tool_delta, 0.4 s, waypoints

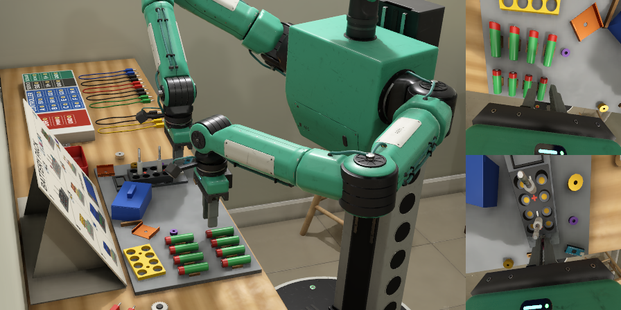R -115 872 1597, -1 100 0, -31 -1 95, 5. L -25 852 1324, 0 100 0, -32 0 95, 26. Camera 1767, 1 46 89, 100 -3 0

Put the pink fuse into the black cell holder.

R500500506500500500495 L500500500
